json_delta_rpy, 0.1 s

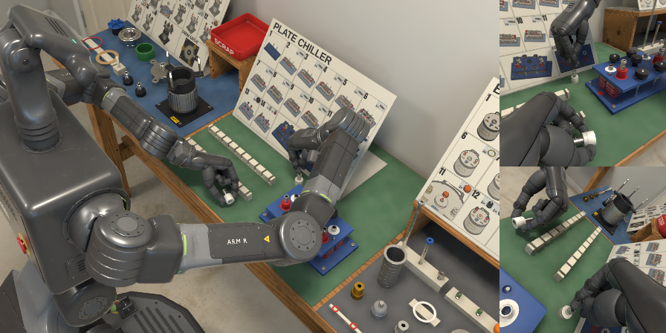R 559 -94 67, 0 0 -100, -22 98 0, 0, tips 15 60 116, 22 44 123, 5 41 120, -10 43 56, -22 42 51. L 377 -36 34, -3 -57 -82, -99 13 -5, 7, tips 15 -31 124, 16 -62 126, 7 -44 67, -10 -42 60, -22 -41 54. Base. Camera -105 -747 1103, 41 53 -75, 79 -61 0

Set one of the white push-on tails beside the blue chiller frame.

{"left": {"position": {"x": 0.9, "y": -1.8, "z": 0.3}, "rotation": {"roll": 3.2, "pitch": -2.4, "yaw": -1.9}, "grip": 0.00}}
